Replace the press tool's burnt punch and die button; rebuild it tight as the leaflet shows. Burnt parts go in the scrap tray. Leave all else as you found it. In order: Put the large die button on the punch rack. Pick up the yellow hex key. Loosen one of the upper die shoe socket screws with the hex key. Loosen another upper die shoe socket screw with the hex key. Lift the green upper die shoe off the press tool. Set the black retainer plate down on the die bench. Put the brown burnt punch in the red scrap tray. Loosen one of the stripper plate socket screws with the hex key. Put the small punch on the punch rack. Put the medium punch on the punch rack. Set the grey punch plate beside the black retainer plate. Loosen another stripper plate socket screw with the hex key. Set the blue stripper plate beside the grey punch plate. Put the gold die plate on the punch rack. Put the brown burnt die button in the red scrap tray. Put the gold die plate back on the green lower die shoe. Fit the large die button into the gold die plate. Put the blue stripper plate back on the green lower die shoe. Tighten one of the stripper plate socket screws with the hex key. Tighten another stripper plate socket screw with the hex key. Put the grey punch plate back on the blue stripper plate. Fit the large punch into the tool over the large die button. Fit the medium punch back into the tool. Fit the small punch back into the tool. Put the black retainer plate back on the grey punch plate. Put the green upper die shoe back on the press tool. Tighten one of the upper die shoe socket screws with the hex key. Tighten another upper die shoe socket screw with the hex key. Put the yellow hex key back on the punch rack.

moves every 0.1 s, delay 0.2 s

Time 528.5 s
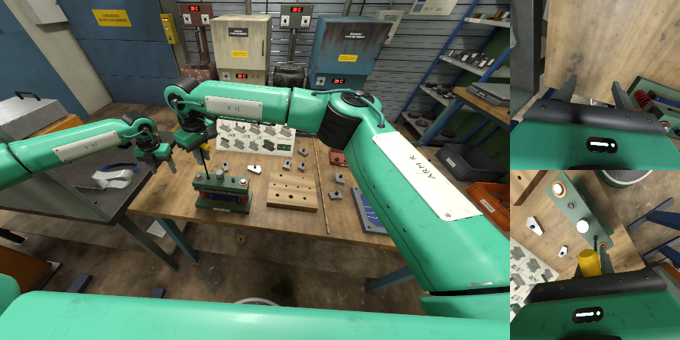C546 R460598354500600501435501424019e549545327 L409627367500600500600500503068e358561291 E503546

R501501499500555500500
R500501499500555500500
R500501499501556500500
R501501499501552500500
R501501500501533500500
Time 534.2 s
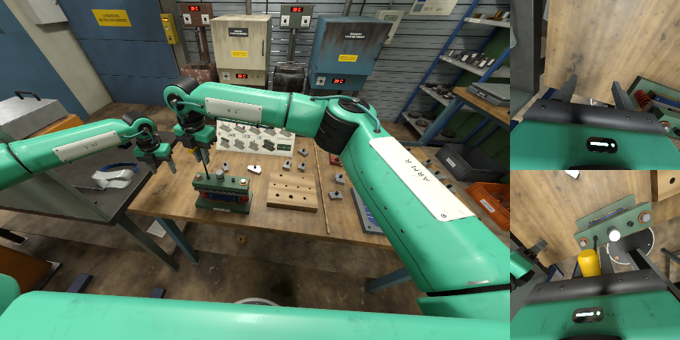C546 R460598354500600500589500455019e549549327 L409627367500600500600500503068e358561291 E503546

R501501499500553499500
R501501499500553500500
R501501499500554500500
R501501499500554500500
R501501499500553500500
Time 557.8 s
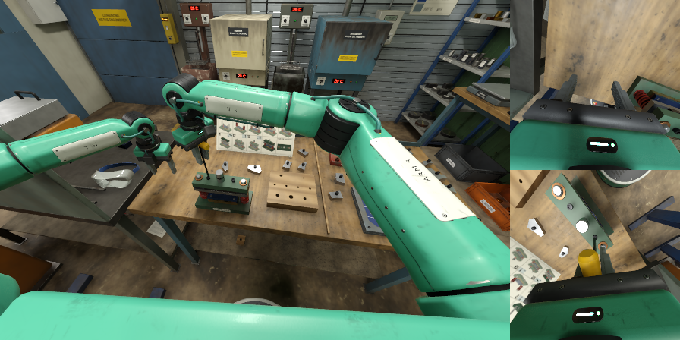C546 R460597353500600500449501414019e549549327 L409627367500600500600500503068e358561291 E503546

R501499499501446500500
R501499498500445500500
R501499499500445500500
R501499499500446500500
R501499499500446500500
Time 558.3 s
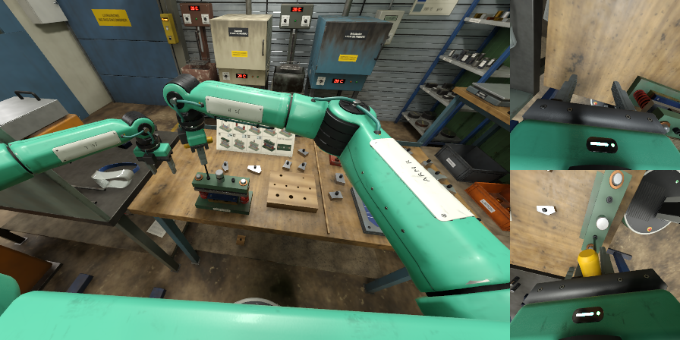C546 R460597353500600501546500411019e549550327 L409627367500600500600500503068e358561291 E503546

R501499498500445500500
R501499498500446500500
R501499499500446501500
R501499499500446501500
R502499499501449500500
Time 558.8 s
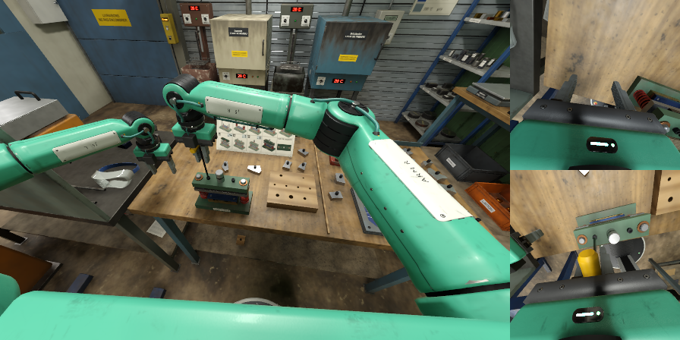C546 R460597353501600500600499491019e549550327 L409627367500600500600500503068e358561291 E503546

R502499499501468500500
R501498499500488500500
hold
R501499498
R501500498
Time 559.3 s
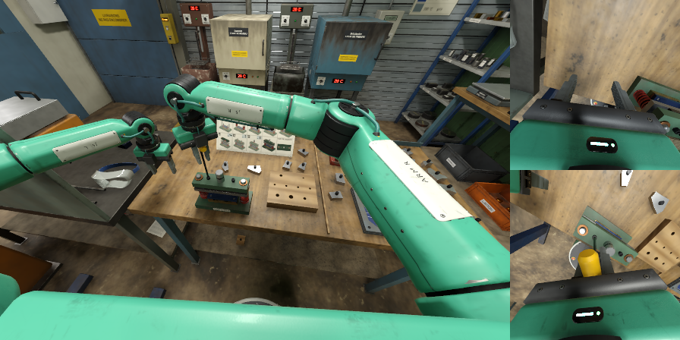C546 R460597353500600501583499556019e549551328 L409627367500600500600500503068e358561291 E503546

R502504499
R502507499
R502505499
hold
R501500499
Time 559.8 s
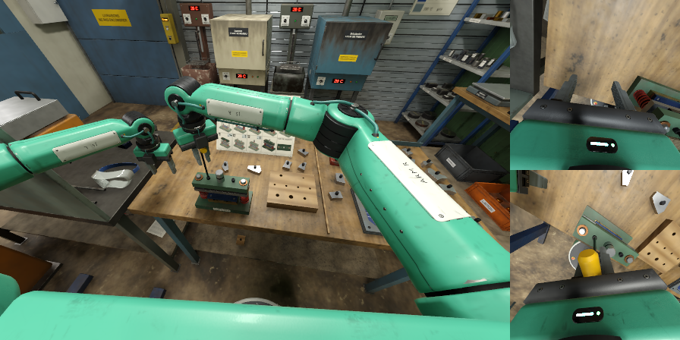C546 R460599353500600500583500557019e550552328 L409627367500600500600500503068e358561291 E503546

hold
R501500499500503500500
R501500499500522500500
R501500499500543500500
R501500499500554500500
R501500499500556500500
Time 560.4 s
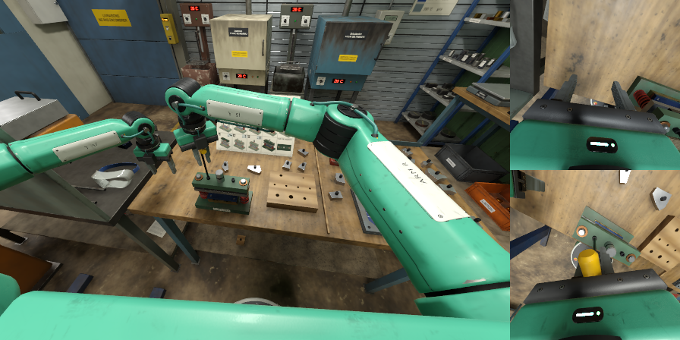C546 R460599354500600500589500546019e549552328 L409627367500600500600500503068e358561291 E503546

R500500500501556500500e496505500
R500500500501556500500
R501500500501556500500
R501500500500556500500
R501500500500556500500
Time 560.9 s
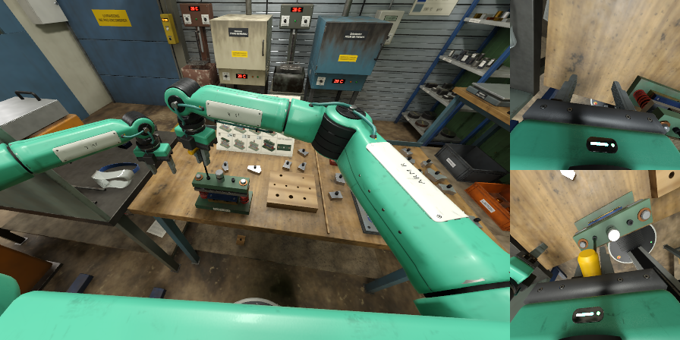C546 R460600353501600500586500449019e549553328 L409627367500600500600500503068e358561291 E503546

R501500500501557500500
R501500499501556500500
R501500499500556500500
R501500499500556500500
R501500499500555500500
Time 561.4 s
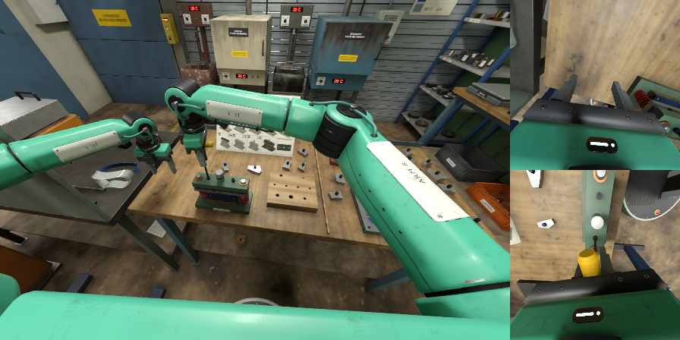C546 R460600354500600500501500400019e549552328 L409627367500600500600500503068e358561291 E503546

R501500499500555500500
R501500499500556500500
R500500499500556500500
R500500499500556500500
R500500499501556500500
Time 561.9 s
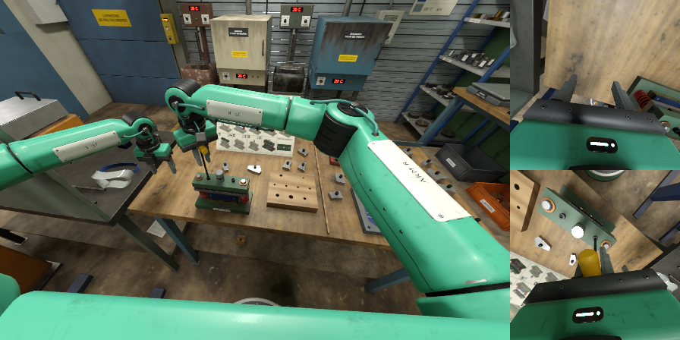C546 R460600354500600500415500448019e549551328 L409627367500600500600500503068e358561291 E503546

R501500499501555500500
R501500500500555500500
R501500500500555500500
R501500499500556500500e498503500
R501500499500556500500
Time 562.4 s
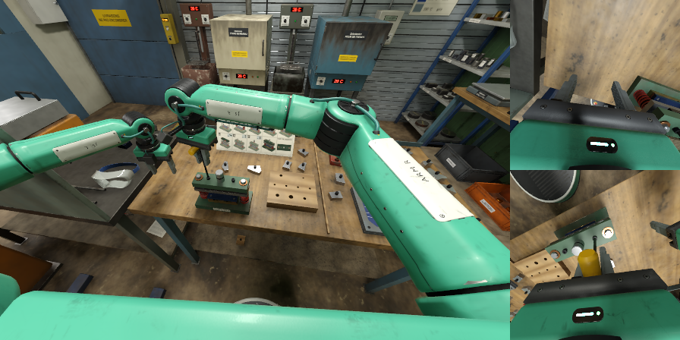C546 R460600354500600500411500546019e549550328 L409627367500600500600500503068e358561291 E503546

R501500499500555500500
R501500499500551500500
R501500499500533500500
R501500499500512500500
hold
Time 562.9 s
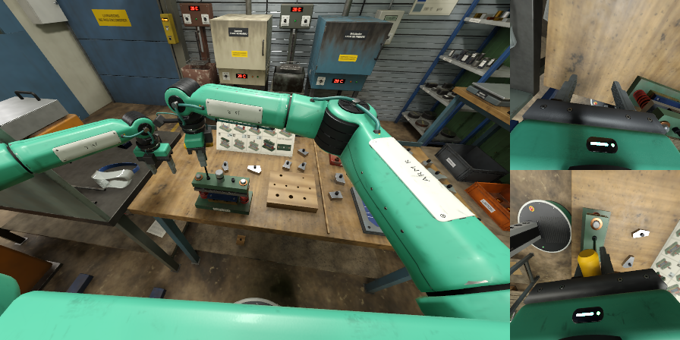C546 R460600354500600501492499600019e549549327 L409627367500600500600500503068e358561291 E503546

hold
R501495498500494500500
R501490498500485500500
R501490498500469500500
R501495498500454501500
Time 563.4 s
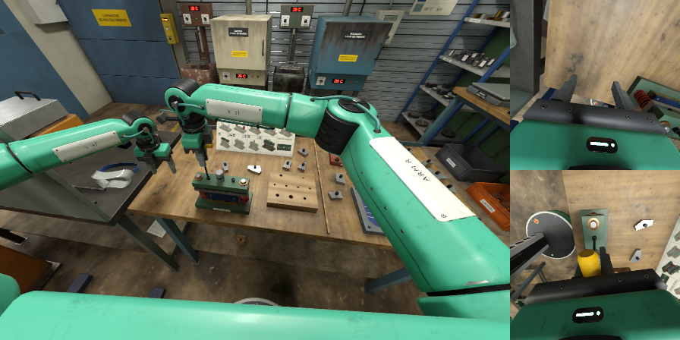C546 R460599354500600500500500600019e549549327 L409627367500600500600500503068e358561291 E503546

R501498499501447501500
R502499499501446500500
R502499498501446500500
R501499498500446500500
R501499499500446500500
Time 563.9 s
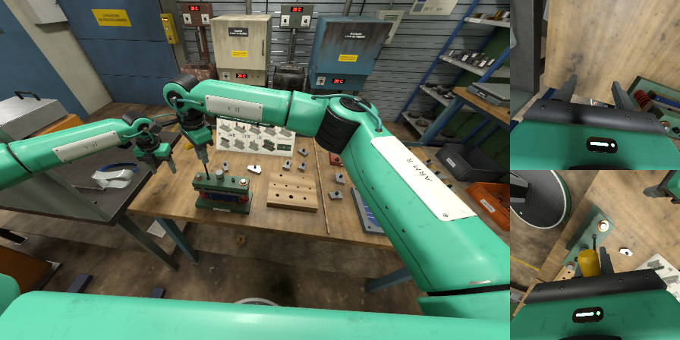C546 R460597354500600501428500570019e549548327 L409627367500600500600500503068e358561291 E503546

R502499499500446501500
R502499499500445501500
R502499499501446501500
R501499498501446500500
R501499498500446500500
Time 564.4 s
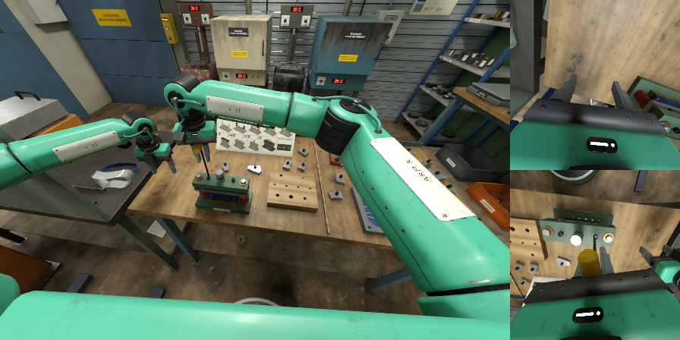C546 R460597354500600500403500477019e550549327 L409627367500600500600500503068e358561291 E503546

R500499498500445500500
R501499499500445501500
R501499499500445501500
R502499499500446500500
R501499499501446500500
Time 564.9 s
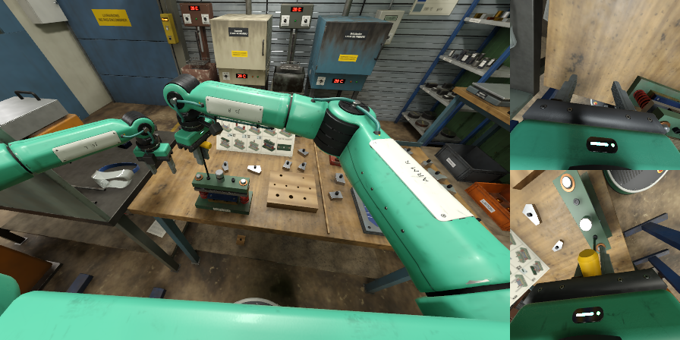C546 R460597353500600500468500405019e550550327 L409627367500600500600500503068e358561291 E503546

R501499499501446500500
R501499498500445500500
R501499498500445500500
R501499499500446501500
R502499499500446501500
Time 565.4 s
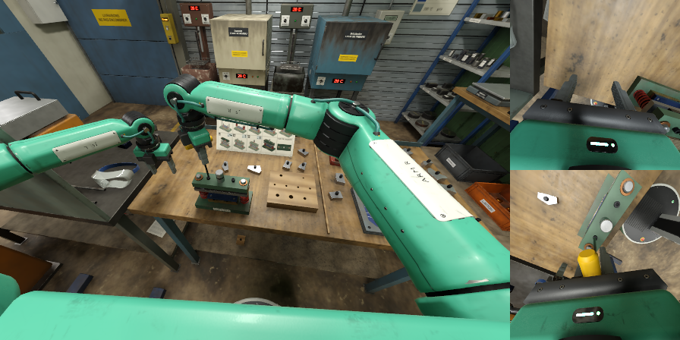C546 R460597353500600501563500422019e549551328 L409627367500600500600500503068e358561291 E503546

R502499499500446500500
R501499499501445500500
R500499498501445500500
R501499498500449500500
R501498498500468500500
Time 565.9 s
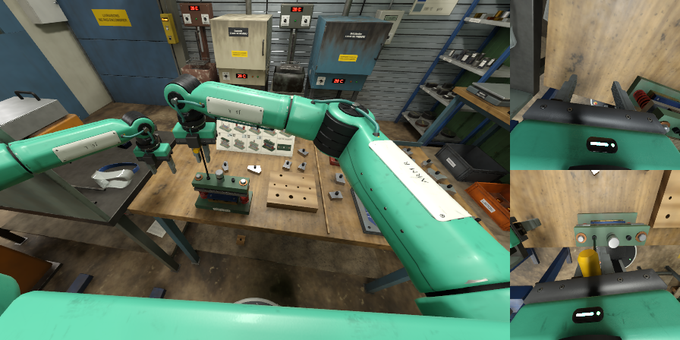C546 R460598354500600501599500511019e549551328 L409627367500600500600500503068e358561291 E503546

R501498499500488500500
hold
hold
R502504499
R502508499
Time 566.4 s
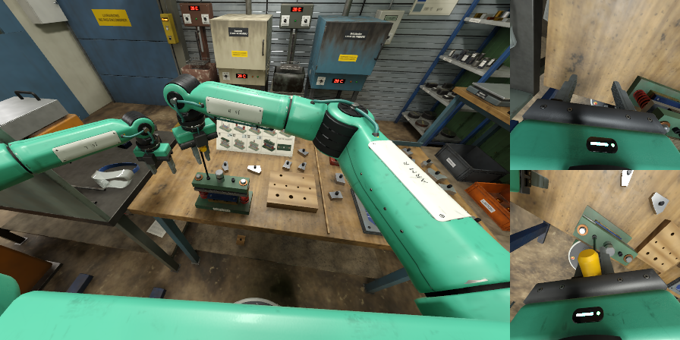C546 R460597353501600500582499557019e549551328 L409627367500600500600500503068e358561291 E503546

R501506499
hold
hold
R501500499500520500500
R501500499500541500500
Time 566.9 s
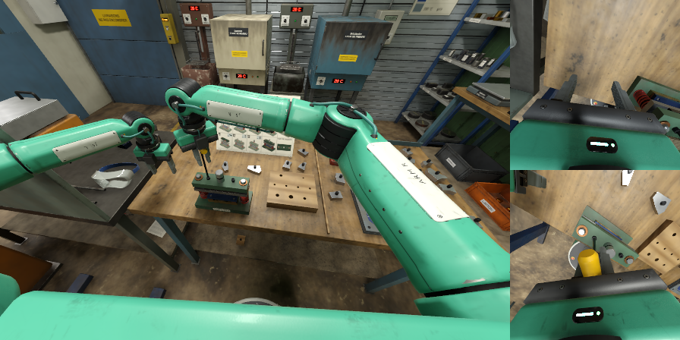C546 R460600354501600500582499557019e549552328 L409627367500600500600500503068e358561291 E503546

R501500499500550500500
R501500499501551500500e498505500
R500500500501551500500
R500500500501551500500
R501500500501550501500
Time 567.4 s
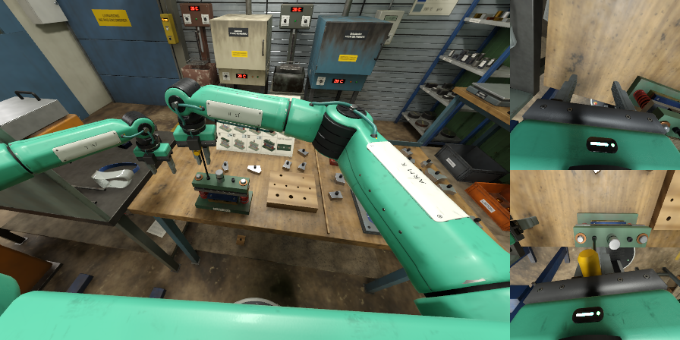C546 R460600353501600500600499495019e549553328 L409627367500600500600500503068e358561291 E503546

R501500500501550501500
R501500501500551500500
R501500500500550500500
R501500500501550499500
R501500499501550499500
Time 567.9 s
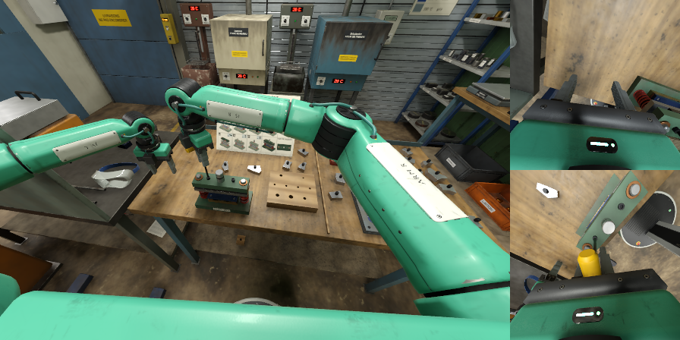C546 R460600354500600500555500417019e549553328 L409627367500600500600500503068e358561291 E503546

R501500499501550500500
R502500499501550500500
R501500499500551500500
R501500499500548500500
R501500499500530500500
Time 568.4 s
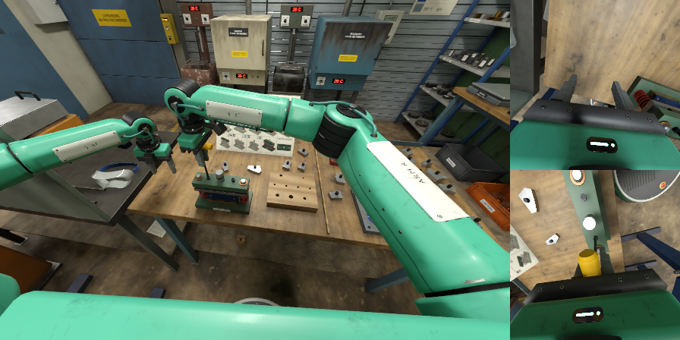C546 R460600354501600501467501406019e549552328 L409627367500600500600500503068e358561291 E503546

R501500499500512501500
hold
hold
R501500500500518501500
R501500500500535500500
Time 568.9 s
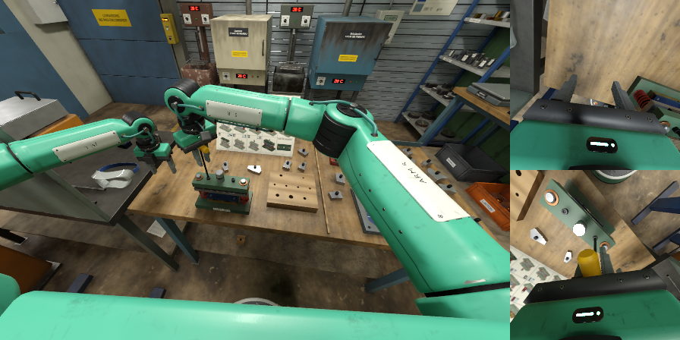C546 R460600354501600500430501429019e549551328 L409627367500600500600500503068e358561291 E503546

R501500500501543500500e497504500
R501500500501541500500
R501500500500527500500
hold
R501500500501505500500
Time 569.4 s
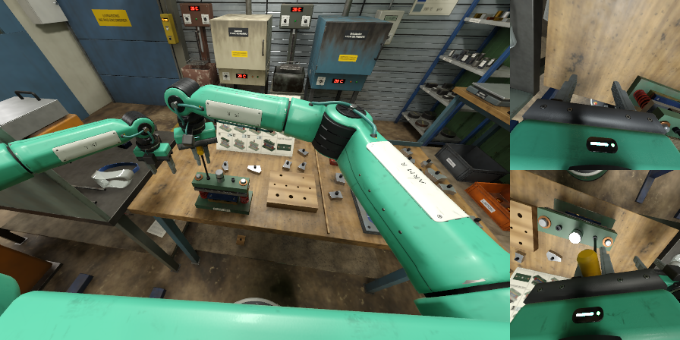C546 R460600354501600500404501472019e549552328 L409627367500600500600500503068e358561291 E503546

hold
R501500500501504500500
hold
R501500500501507500500
R501500500501524500500
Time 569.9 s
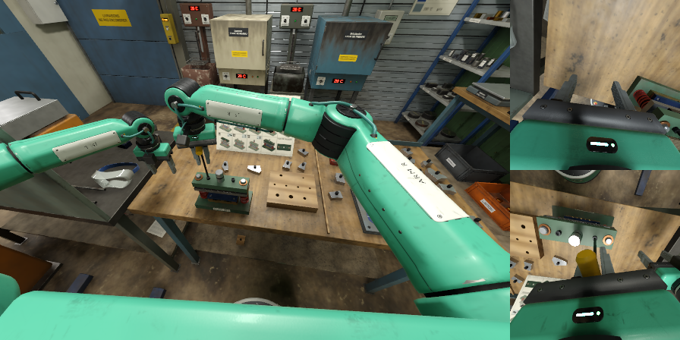C546 R460600354500600500402500480019e549552328 L409627367500600500600500503068e358561291 E503546

R501500500501539500500
R501500500501532500500
hold
hold
hold
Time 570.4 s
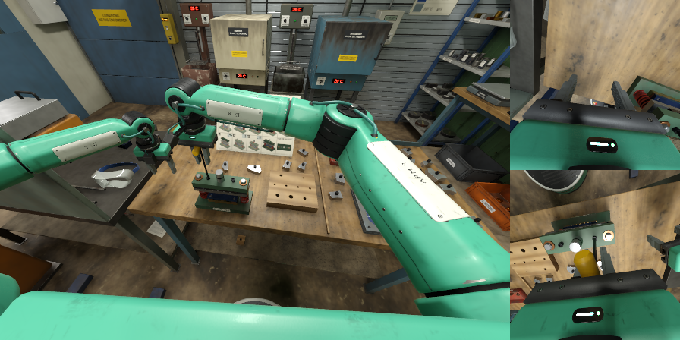C546 R460600354500600500401500516021e549552328 L409627367500600500600500503068e358561291 E503546

R501499500501494500500
R501498500501486500500
R501498500501488500500
hold
R501498499
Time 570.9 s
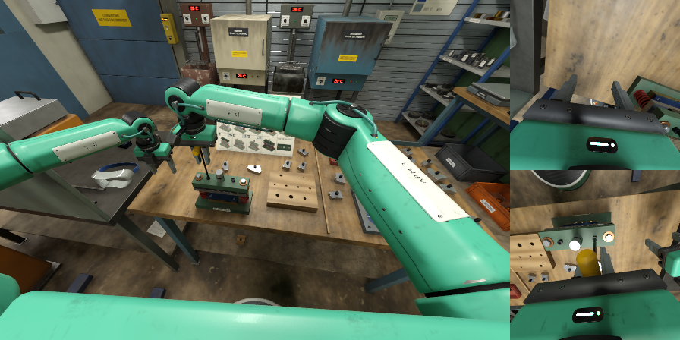C546 R460599354500600500400500504019e549552328 L409627367500600500600500503068e358561291 E503546

hold
R501497499
R502490499
R503481499500497500500
R506466498501482500500
R510455496501465501500
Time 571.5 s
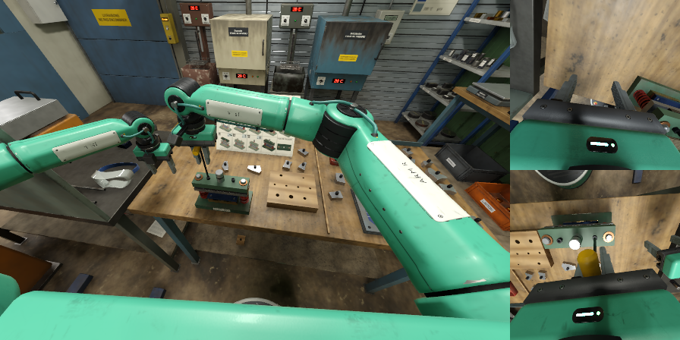C546 R460599353500600500400500502019e549551327 L409627367500600500600500503068e358561290 E503546

R512469494500453500500
R513481497500449500500
R512490499500448500500
R512495498500447500500
R513497496500446500500
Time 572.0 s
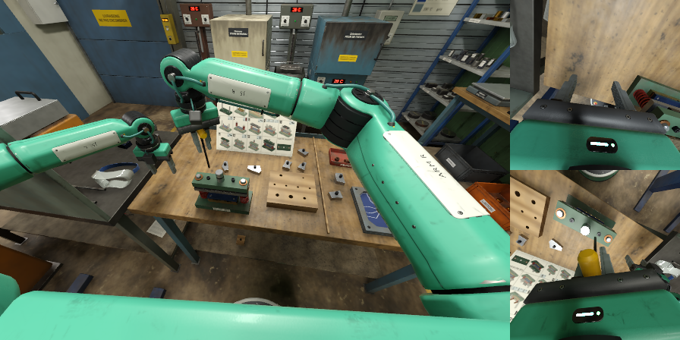C546 R464584353500600501418501442019e553544328 L409627367500600501600500503068e358561291 E503546

R514497496500447500500
R513498497500447500500
R513499497500447500500e511497500
R512500497500447500500e510494500
R513499497500447500500e511497500
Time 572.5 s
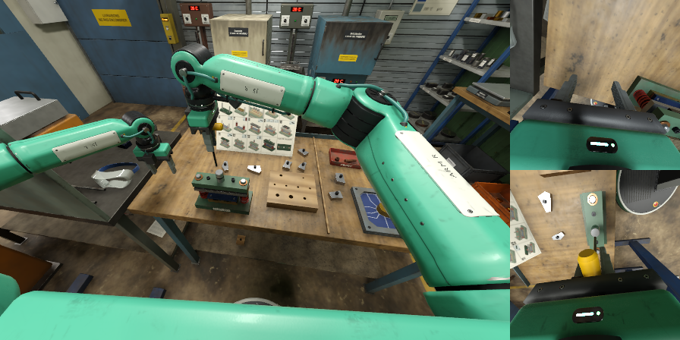C546 R470582352500600501503501400019e559545328 L409627367500600500600500503068e358561291 E503546

R513499497500447500500
R513500497500447500500
R513502497500447500500
R513505496500447500500
R513508497500447500500
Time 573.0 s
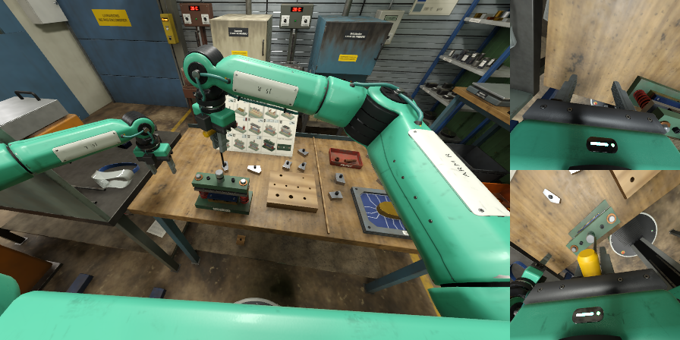C546 R477583351500600501585500447019e566544328 L409627367500600500600500503068e358561291 E503546

R512511497500449500500
R511518497500456500500
R509523498500465500500
R505518498500480500500
R502509499
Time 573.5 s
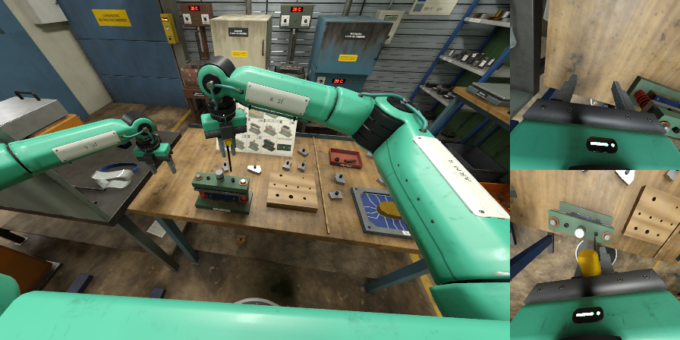C546 R483589350500600500593500536019e572550329 L409627367500600500600500503068e357561291 E503546

R501503499
R501500499501500500500
hold
hold
hold
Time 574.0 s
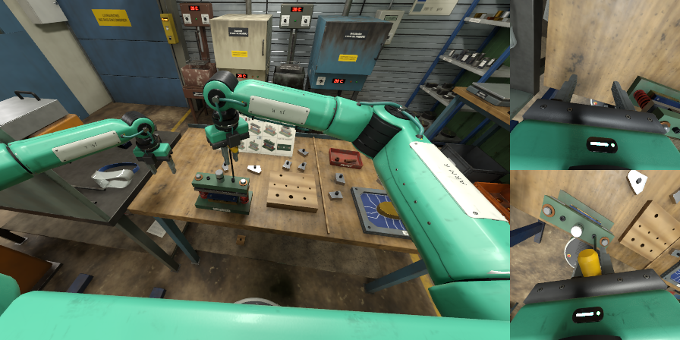C546 R484595350500600501585499552019e573553329 L409627367500600500600500503068e358561291 E503546

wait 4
R500502498
R498506498499499501500
R498508498
R500507498
hold
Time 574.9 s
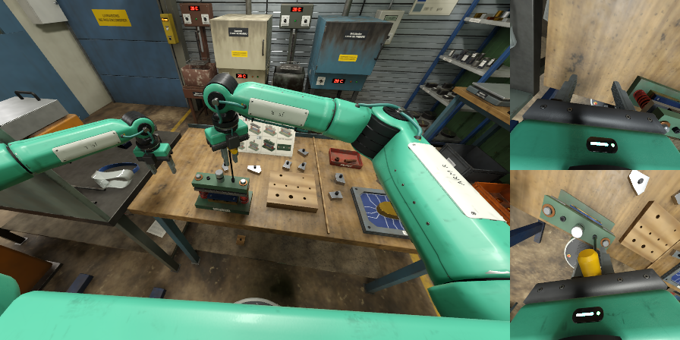C546 R483597350500600500585500553019e573554329 L409627367500600500600500503068e357561291 E503546

hold
R501505499
hold
R501504499
R501502499
R501501499500503500500
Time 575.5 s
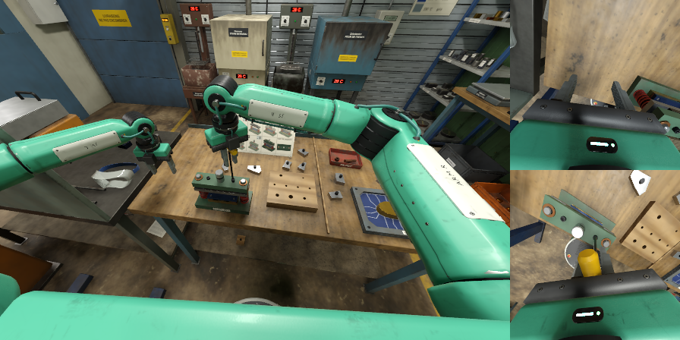C546 R483597350500600500585500553019e573555329 L408627368500600500600500503068e357561291 E503546

R501500499500518500500
R501501499500533500500
R501501499500541500500
R501501499500543500500
R501501499500543500500
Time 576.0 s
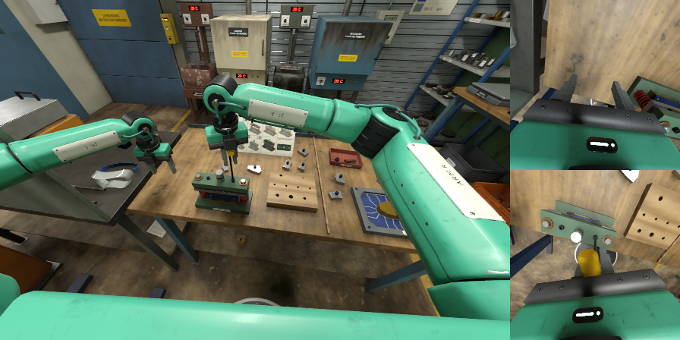C546 R483597350500600500597500523019e573554329 L409627367500600500600500503068e358561291 E503546

R501502499499543500500
R501502499499543500500
R500502499500541500500
R500503499500533500500
R501504499500523500500
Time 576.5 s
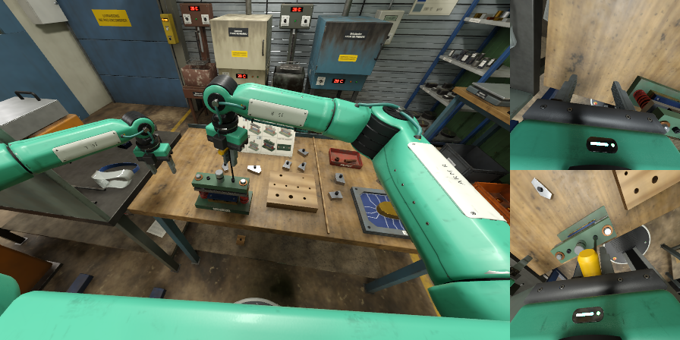C546 R483597350500600500585500447019e573554329 L409627367500600500600500503068e357561291 E503546

R501504499500512500500
hold
hold
R501500499
R501496499499497501500
R501495499500481501500
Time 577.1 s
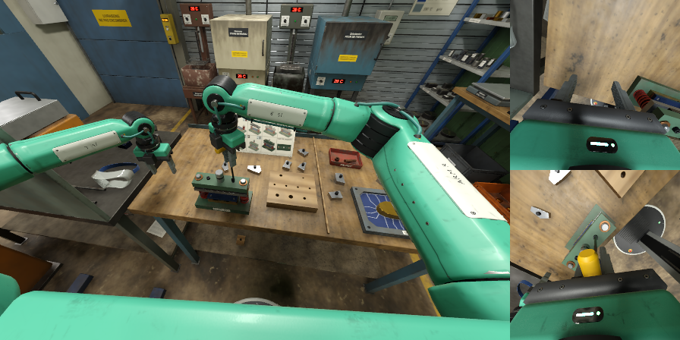C546 R482597350500600501567500426019e572553329 L408627368500600500600500503068e357561291 E503546

R502496498501463500500
R502497498501455500500
R501498498500454500500
R501499499500453500500
R501499499500453500500
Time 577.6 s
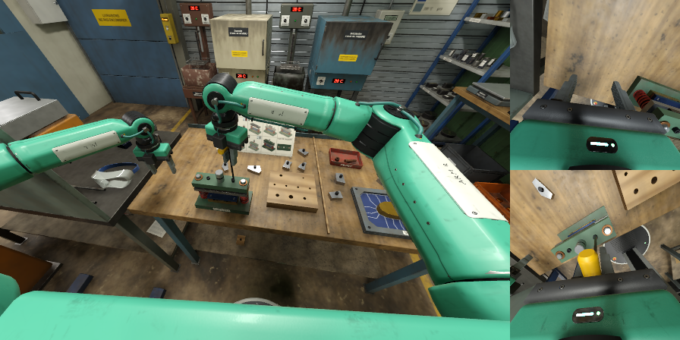C546 R483596350500600500592500462019e573553329 L409627367500600500600500503068e357561291 E503546

R502499498500453501500
R502499498500456501500
R501499499501472500500
R501499499
hold
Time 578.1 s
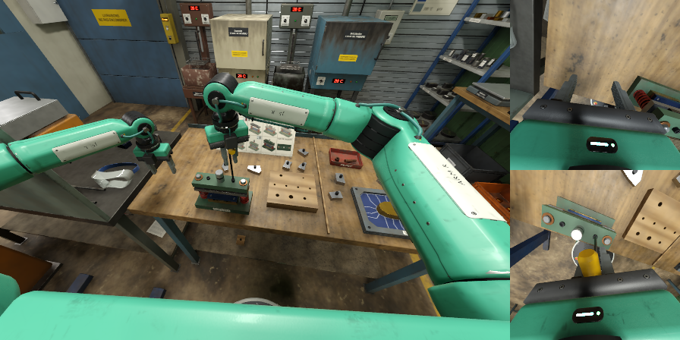C546 R483596350500600500589501545019e573554329 L409627367500600500600500503068e358561291 E503546

R501499498500500500500
hold
hold
R501499499
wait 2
R501504499
R501508499
R501506499
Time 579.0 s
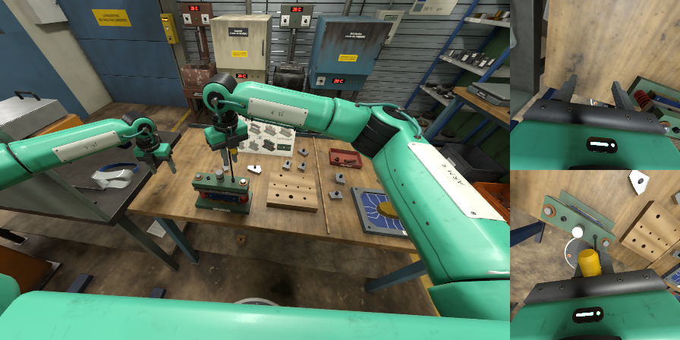C546 R483596350500600500585500552019e573554329 L409627367500600500600500503068e358561291 E503546

hold
hold
R501502499
R501501499500503500500
R501500499500517500500
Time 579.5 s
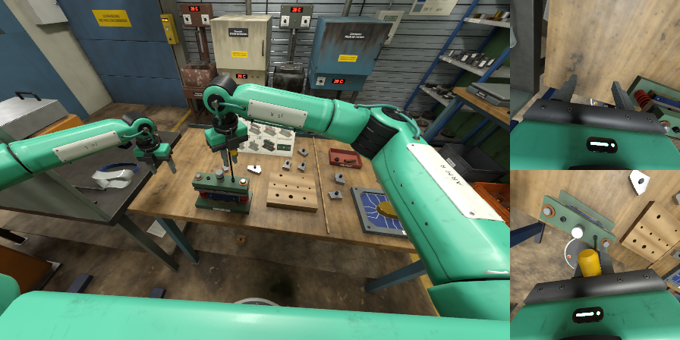C546 R483597350500600501585500552019e572554329 L408627368500600500600500503068e357561291 E503546

R501501499500533500500
R501501499500541500500
R500501499500543500500
R500501499500543500500
R500502499500543501500
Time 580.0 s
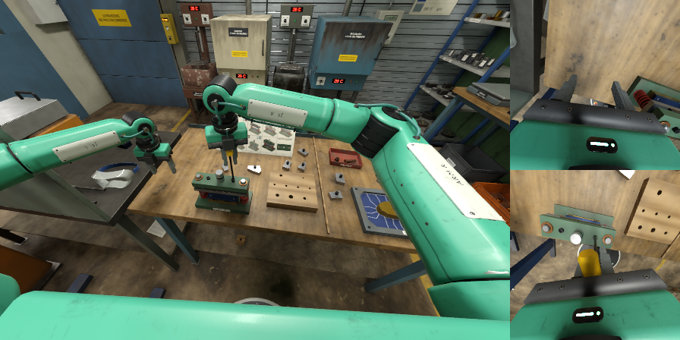C546 R483597350500600500599500515019e572554329 L409627367500600500600500503068e357561291 E503546

R500502500500543501500
R501502500499541501500
R501503499500533500500
R501504499500523500500
R501504499500512500500
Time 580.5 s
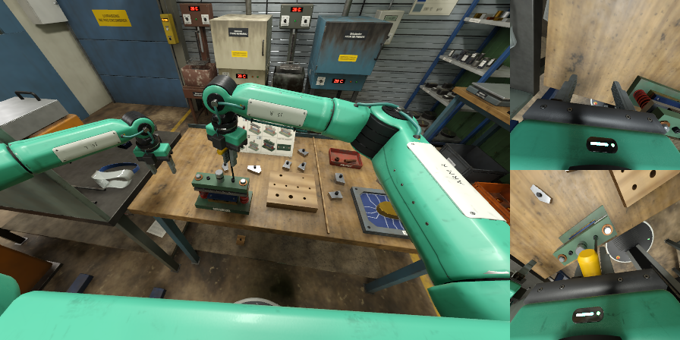C546 R482597350500600500581500441019e572553329 L408627367500600500600500503068e357561291 E503546

hold
hold
R501500499
R501496499500497501500
R501495499500481501500
